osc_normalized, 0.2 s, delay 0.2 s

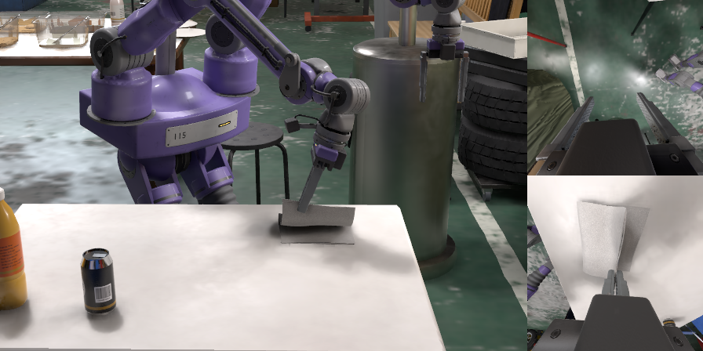R 546 -166 767, -23 -25 -94, 73 -68 0, 3. L 498 359 881, 0 0 -100, -70 -72 0, 80. Camera 1582 -1236 1387, -69 64 -35, 68 73 -1

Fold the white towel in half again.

[0.013, -0.006, -0.019, 0.000, 0.000, -0.007, 1.00, 0.000, 0.001, 0.000, 0.000, 0.000, 0.000, -1.00]
